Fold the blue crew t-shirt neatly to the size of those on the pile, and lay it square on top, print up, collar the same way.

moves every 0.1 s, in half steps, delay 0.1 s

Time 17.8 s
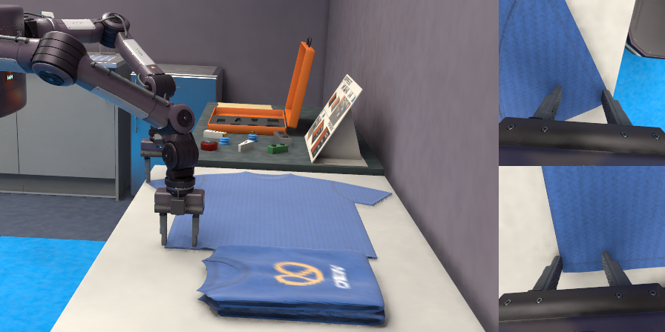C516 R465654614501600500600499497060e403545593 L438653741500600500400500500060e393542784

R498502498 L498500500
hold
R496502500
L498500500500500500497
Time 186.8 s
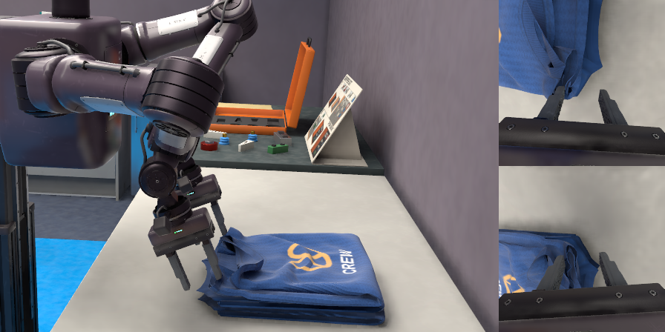C516 R485640536539592500408539501052e478542472 L485639591538592499408538499052e491521630

R494500502498500504500 L496500500500500502500
R490502502500500506500 L492502500500500506500
R490502502500500508500 L490504502498500508500
R490502502500500510500 L490504502498500510500
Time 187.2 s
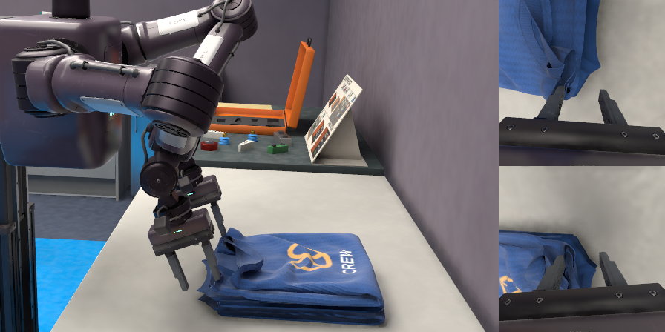C516 R484641535535594500406535501052e478542471 L484640591535594499406535499052e491522633

R490504502500500510500 L488504502500500510500
R488504502500500510500 L488504500500500510500
R488504502500500512500 L488504500500500512500
R486504502500500512500 L486504502500500512500
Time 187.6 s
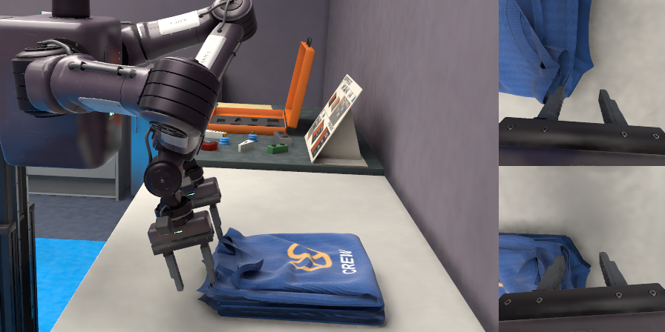C516 R482642536528596500404528501052e477542470 L482641591528596499404528499052e491522635

R486504502500500512500 L486504502500500512500
R486504500500500512500 L486504500500500512500
R486502500500500510500e500492500 L486504500500500510500
R484502500500500510500e502494502 L486504502500500510500
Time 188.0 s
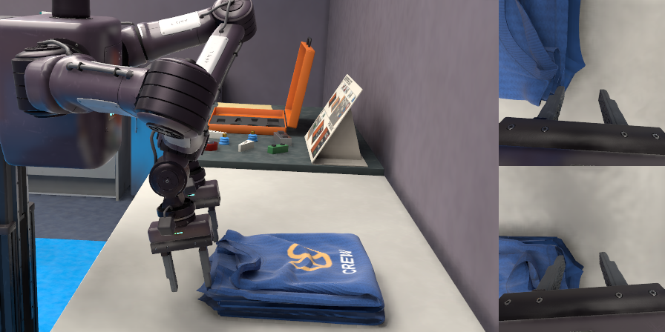C516 R479643536519598500402519501052e476543469 L479642591519598499402519499052e491523639

R486502502500500510500 L484502502500500510500e498498508
R486500502500500510500 L484500502500500510500
R486498500500500510500 L486498502500500510500
R486498500500500508500 L486498500500500510500
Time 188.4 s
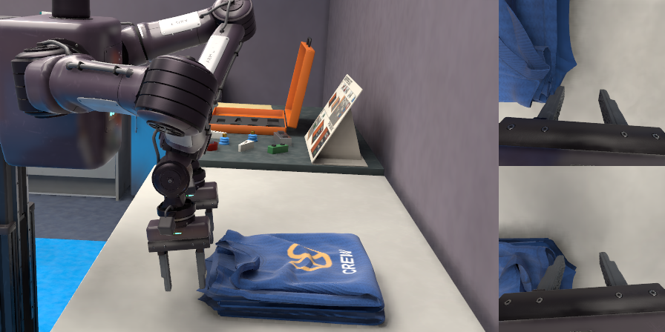C516 R476643536512599500401512501052e476542469 L476642591511599500401511499052e491523640

R488498502500500508500 L488500500500500508500
R488500502500500508500 L488500502500500506500
R488500502500500506500 L488500502500500506500
R490498502500500506500 L490500500500500506500
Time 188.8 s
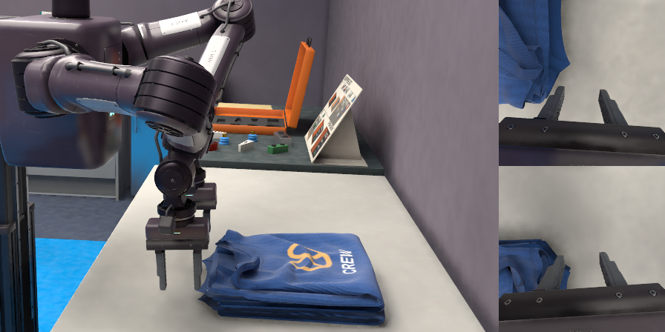C516 R474643536506600500400506501052e476542469 L474642591505600500400505499052e491523642

R494498500 L494498500
R496498500
hold
hold
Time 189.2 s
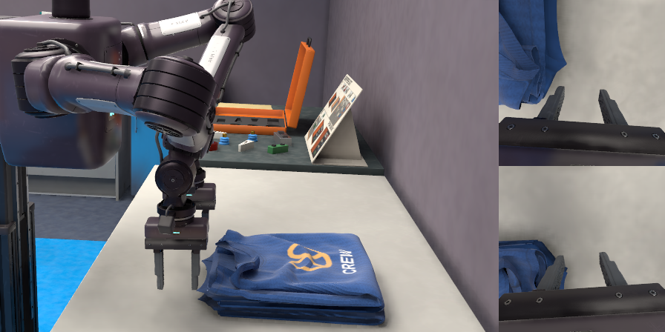C516 R473643536503600500400503501052e475542469 L473642591503600500400503499052e491523642

R498488500500500500460 L498488502500500500460
R498478500500500500460 L496478504500500500460
R498472500500500500460 L494472506500500500460
R498470500 L496468506
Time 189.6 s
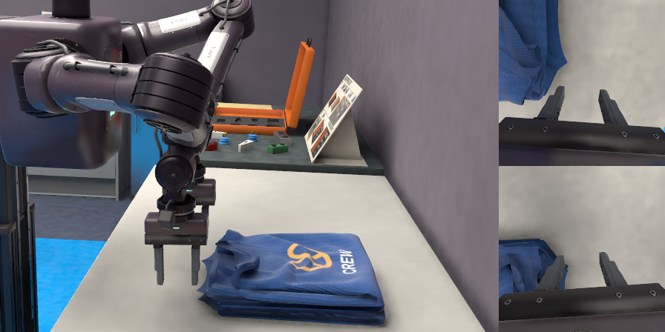C516 R473640535503600501400503501047e475540468 L473639592503600500400503499047e490522644

R498466498498500500467 L498466508500500500468
R500464496 L498466508e484472516
R506462496 L504464510
R514460494 L510462510
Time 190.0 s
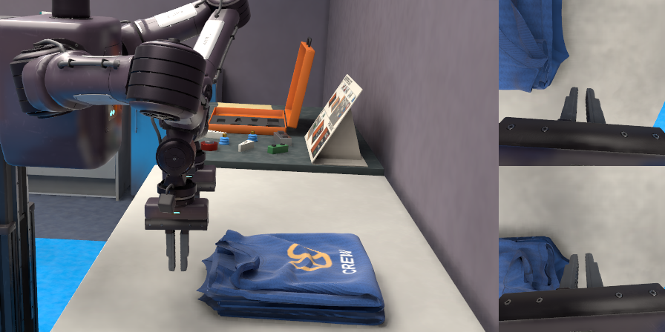C516 R473633535503600500400503501004e473536467 L473632593503600500400503499012e487516647

R530460492500500502500 L522460512500500502500
R544462494e486464496 L532460516
R554470494e492460504 L542468514500500502500
R558478494500500502500e496474506 L546478514
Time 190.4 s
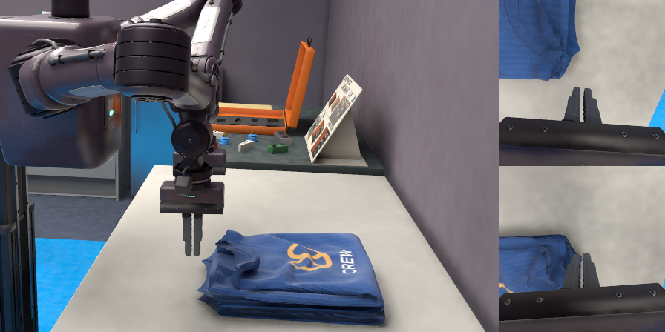C516 R483624533502600500400502501004e469528464 L480622596502600500400502499005e481510656

R560486494e504488510 L548486512500500502500
R562490494 L550490510
R562494496500500500500 L552494510
R562496500 L552498508500500502500
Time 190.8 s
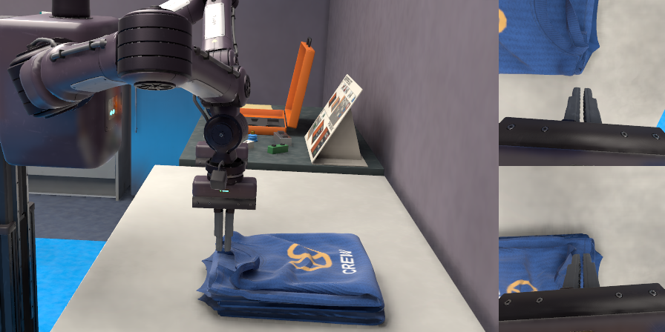C516 R497621531501600500400501501004e470526466 L492620598500600500400500499005e479510659

R560498500500500500500 L550498508e504500490
R552498500 L544498508
R530498500500500500500 L524498504
hold
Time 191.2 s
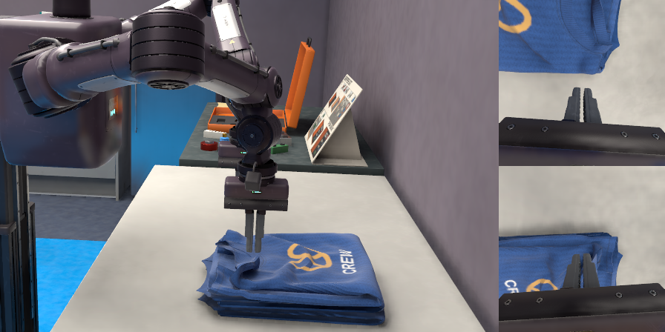C516 R508621531500600500400500501004e473526470 L501620599499600500400499499005e480510658

hold
hold
R508506514
R520514528
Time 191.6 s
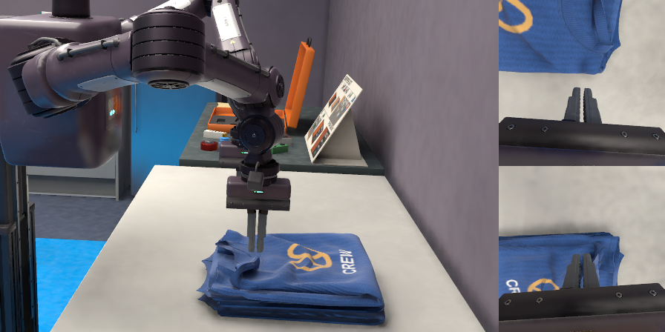C516 R508621531500600500400500501004e473526470 L501620599500600500400500499005e480509658

R524520534
R524522536e530504542
R522524532 L498498500
R520526528
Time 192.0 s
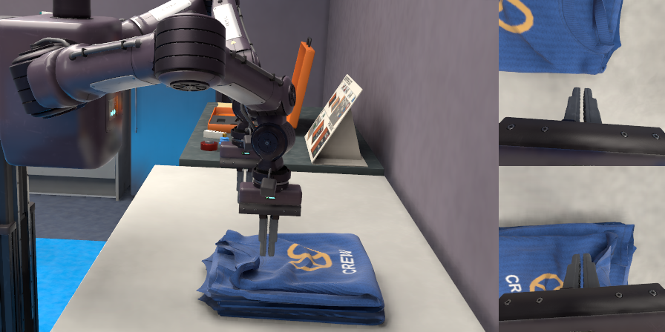C516 R514626539500600500400500501004e479528477 L501620599499600500400499499005e480510658

R518532524
R518532520
R510530514
R502526508
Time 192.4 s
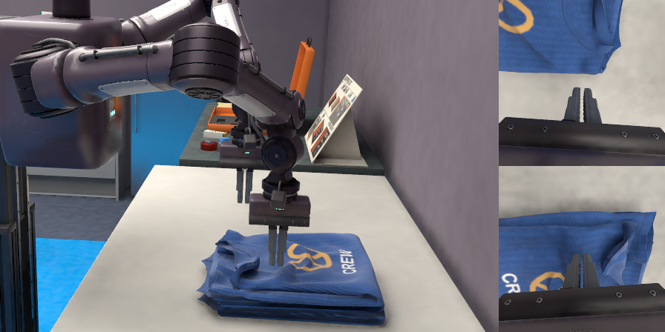C516 R519633544500600500400500501004e484531484 L501620599500600500400500499005e480510658

R498520504
R494516502
R492512500
R492508500
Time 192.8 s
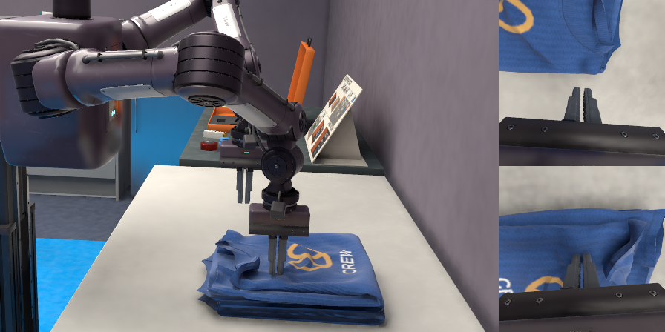C516 R518638544500600500400500501004e486535486 L501620599500600500400500499005e480510658

R490504500
R486502500
R484500500
R484500500
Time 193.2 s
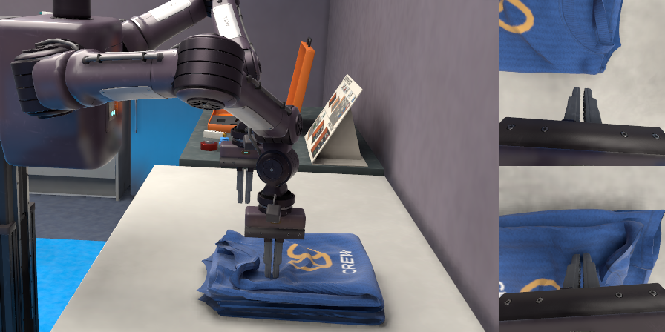C516 R516639544500600500400500501004e485535485 L501620599500600500400500499005e480510658

R482500498
R480500498
R480498500
R480500500
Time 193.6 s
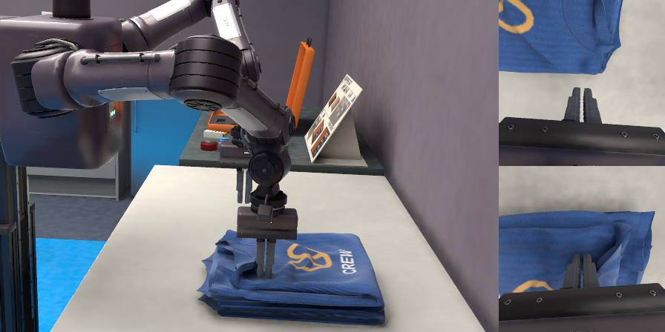C516 R512640544500600500400500501004e485535483 L501620599500600500400500499005e480510658

R480500500
R478500500
R478500500e500496502
R478500500
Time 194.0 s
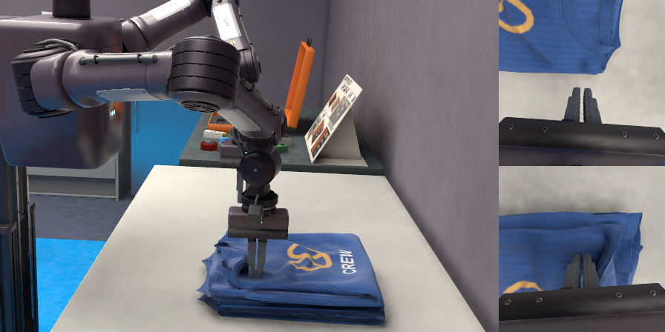C516 R508640544500600500400500501004e484536482 L501620599500600500400500499005e480510658

R480498502
R482498500
R484498500
R486500500
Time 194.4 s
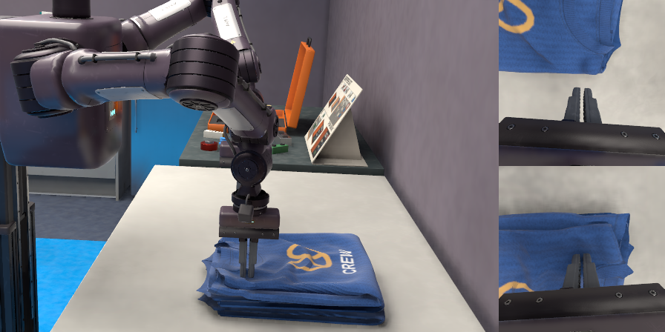C516 R504640544500600500400500501004e483535481 L501620599500600500400500499005e480510658

R490500500
hold
R498498500
hold
hold
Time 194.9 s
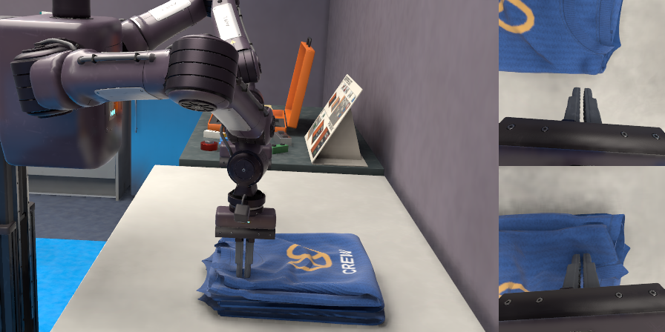C516 R503640544500600500400500501004e483535481 L501620599500600500400500499005e480510658

hold
L500510492
L502524482
L504530478
L504532476
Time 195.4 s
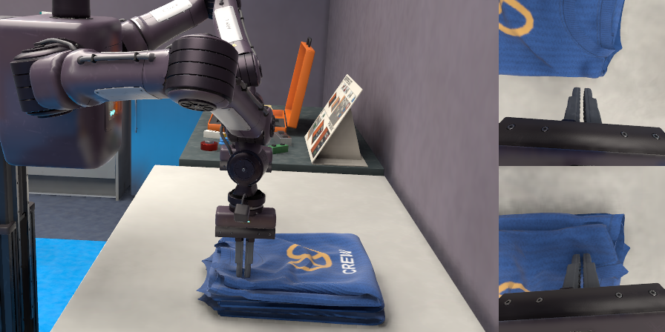C516 R503640544500600500400500501004e483535481 L502623597500600499400500499005e482511656

L504532478
L502532480
L502532484
L502532486
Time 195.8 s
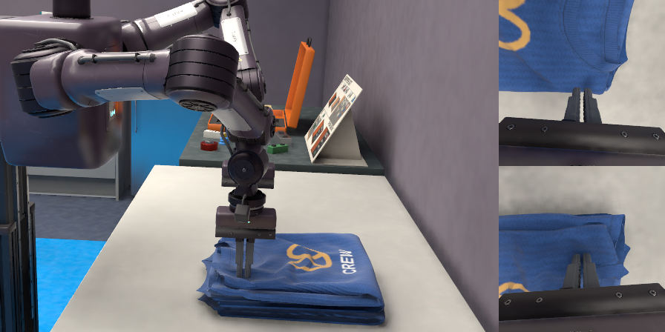C516 R503640544500600500400500501004e483535481 L503630592499600500400499499005e486516650

R498500502 L500530492e512516478
R498502500 L498524498
R498504500 L498520500
L498516500
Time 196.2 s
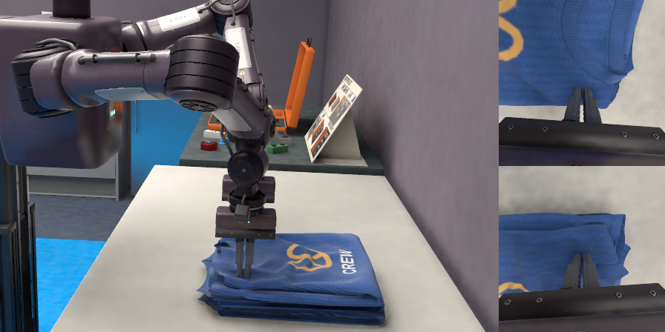C516 R503640544500600500400500501004e483535481 L503638590499600500400499499005e489521646

R498502502 L500512500
R498504500 L498508502500500500497
R496502500 L494504502
R492500500 L492500500
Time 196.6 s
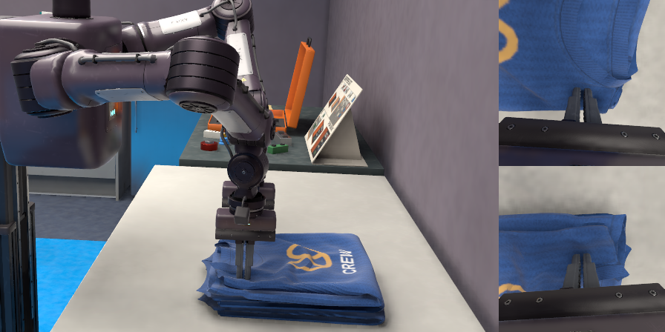C516 R503641544500600500400500501004e484536481 L504640590499600500400499499005e490522645

R490498500 L490500500500500500505
R490498500 L488500500500500500507
R490498500 L488500500
R488500498 L488498500
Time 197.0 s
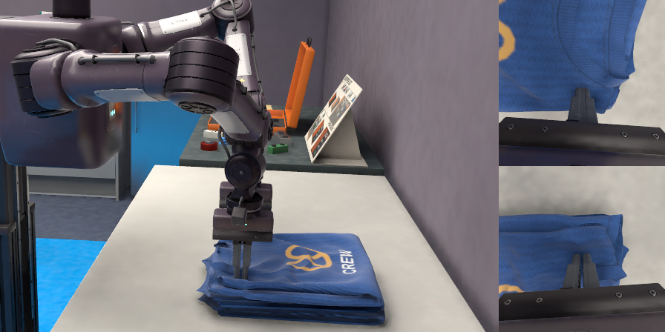C516 R502641544500600500400500501004e483536481 L502641590499600500400499499000e490522645

R488500498 L486498502
R488500500 L488500502
R488498500 L488500500
R488498498 L488500500
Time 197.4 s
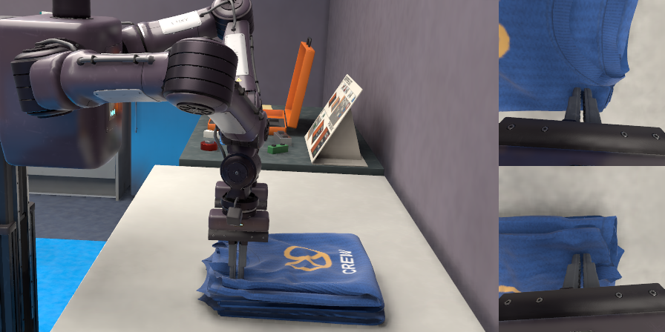C516 R499641544500600500400500501004e483536480 L500641590499600500400499499004e490522646

R490500498 L488500500
R490500498 L490500500
R490500500 L490500500
R492500500 L490500502
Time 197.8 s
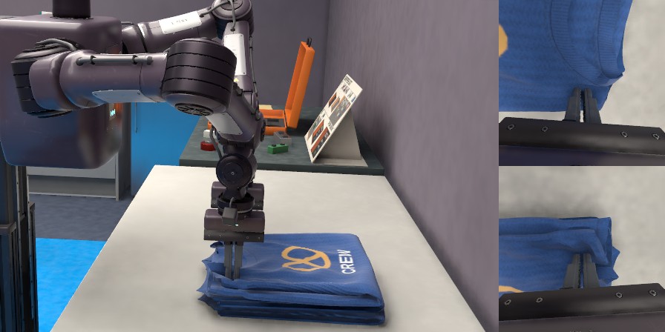C516 R498641543500600500400500501004e482536479 L498641590499600500400499499004e490523646

hold
hold
hold
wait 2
R496492500 L498492500
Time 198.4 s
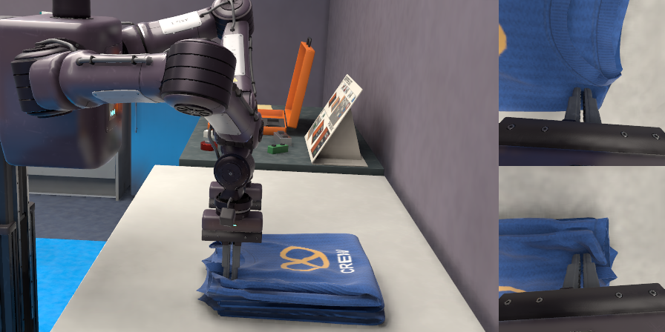C516 R497641543500600500400500501004e482536479 L497641590499600500400499499004e490523646

R496484500 L498484500
R498478500 L498478502
R498476500 L498476502
R498476502 L498476500
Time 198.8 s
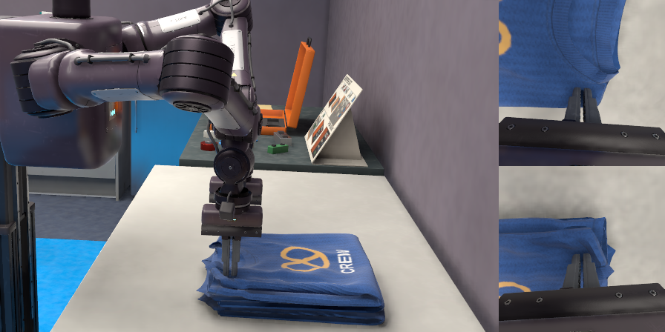C516 R497637543500600500400500501004e481534478 L497637590499600500400499499004e489520648

R500476502 L498476500e494484498
R498478500 L498478500
R498482500 L500480500
R498490502 L498488502
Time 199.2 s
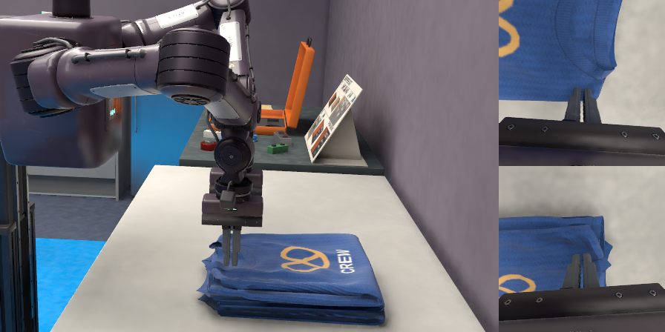C516 R497633543500600500400500501004e480532477 L497632590499600500400499499004e487517648

R498496502
hold
hold
R496502488 L498494502500500500540
R494506478e490498486 L498488502500500500540
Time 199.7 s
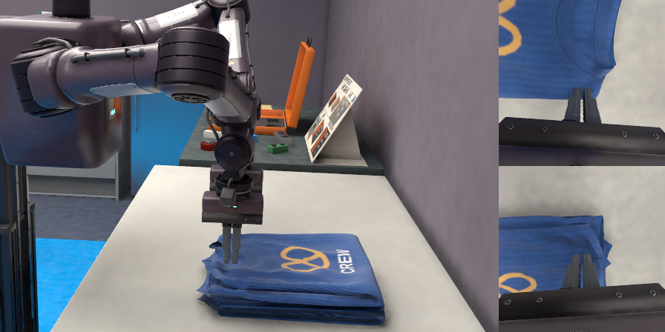C516 R497632543500600500400500501004e480532477 L497631590499600500400499499004e487517649

R494510476 L496482504500500500540
R494512478 L494482508500500500540
R494518484 L494482510500500500540
R494522492 L494480514500500500540
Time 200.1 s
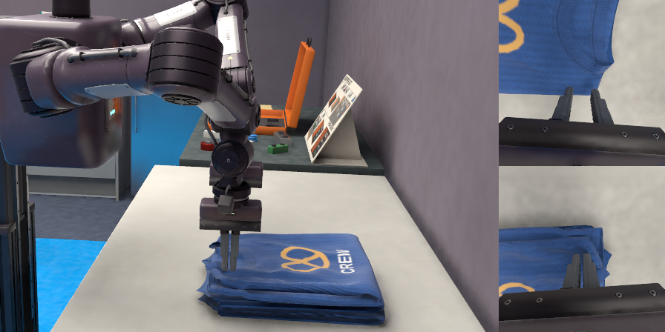C516 R496635538500600501400500501004e478532473 L497628591499600500400499499034e486515650

R494522498 L494480518500500500540
R494520498 L492480522500500500540
R494514496 L490480524500500500534
R492504496 L490478524
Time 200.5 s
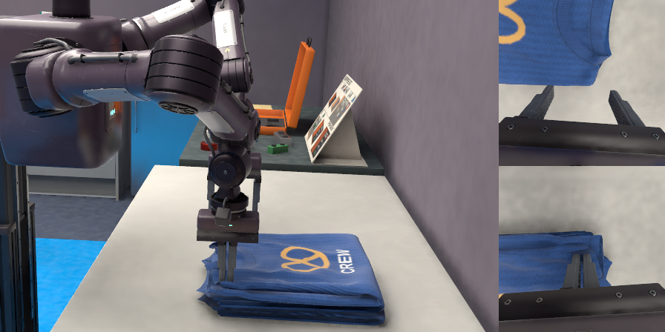C516 R495640537500600500400500501004e478535473 L495624595499600500400499499091e483512655

R488500496 L488478526
R488500494 L488480528e478484524
R490500492 L488480532
R492500494 L486478536
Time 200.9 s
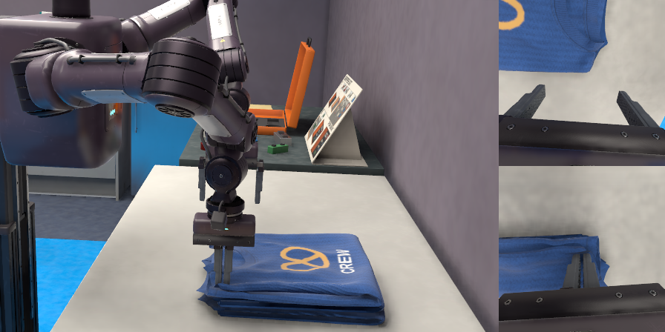C516 R493641536500600500400500501004e477536472 L494620601499600500400499499110e478509661

R494492498 L484480540e474506546
R496484500 L482482544e474520554
R498478500 L482482548e470526558
R498476500 L482482548e466526556
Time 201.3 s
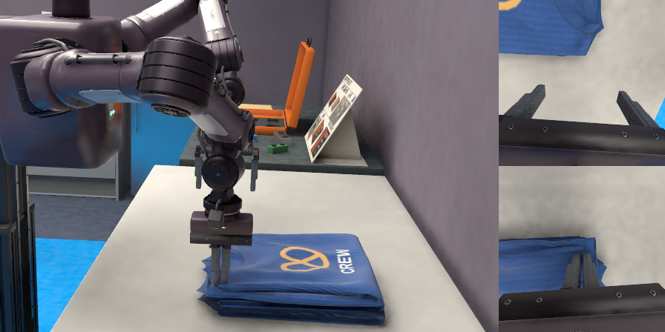C516 R492639535500600500400500501004e476535470 L491615609499600500400499499110e472510672

R498474502 L482484546e464520548
R498474500 L482486542
R498476498 L482486540
R498480500 L484488534
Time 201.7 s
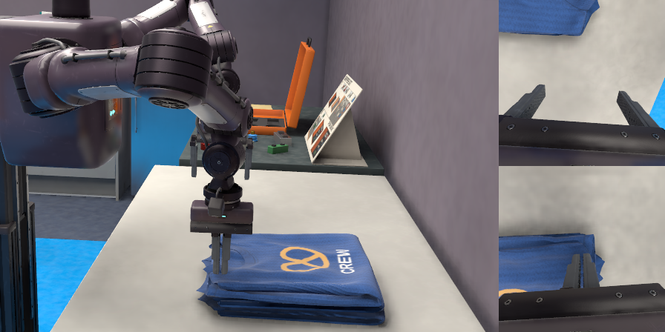C516 R492633535500600500400500501004e474532469 L487611621499600499400499499110e461515686

L490494520
R498496500 L496498506
hold
hold
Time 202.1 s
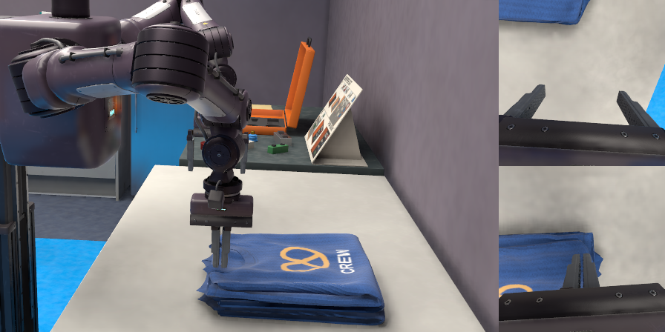C516 R492631535500600500400500501004e474531469 L485610625499600499400499499110e458516688

hold
hold
hold
R498500498
hold
